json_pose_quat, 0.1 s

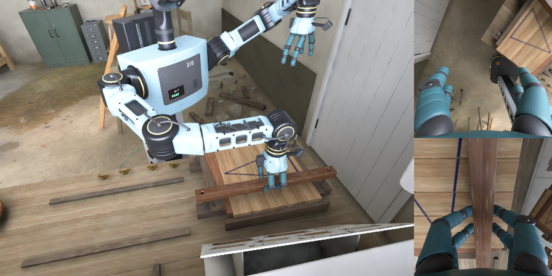R 541 -24 102, -1 -1 -100, 83 -56 0, 25, tips 18 -21 130, 19 21 131, -19 20 131, -19 -21 130. L 389 338 371, 0 0 -100, 0 -100 0, 112, tips 19 66 131, 19 -66 131, -19 -66 131, -19 66 131. Base. Camera 767 -482 676, -58 52 -62, 70 71 -6
{"right": {"position": [0.541, -0.024, 0.102], "rotation": [0.000, 0.884, 0.468, -0.006], "gripper": 0.025, "thumb": [0.018, -0.021, 0.130], "index": [0.019, 0.021, 0.131], "middle": [-0.019, 0.020, 0.131], "ring": [-0.019, -0.021, 0.130]}, "left": {"position": [0.389, 0.338, 0.371], "rotation": [0.001, 1.000, 0.000, -0.001], "gripper": 0.112, "thumb": [0.019, 0.066, 0.131], "index": [0.019, -0.066, 0.131], "middle": [-0.019, -0.066, 0.131], "ring": [-0.019, 0.066, 0.131]}, "base": [0.000, 0.000, 0.000]}

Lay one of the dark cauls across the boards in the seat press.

{"right": {"position": [0.541, -0.023, 0.096], "rotation": [0.000, 0.883, 0.469, -0.005], "gripper": 0.010, "thumb": [0.018, 0.002, 0.120], "index": [0.019, -0.017, 0.108], "middle": [-0.018, -0.018, 0.107], "ring": [-0.019, 0.017, 0.108]}, "left": {"rotation": [0.000, 1.000, 0.000, 0.000]}}
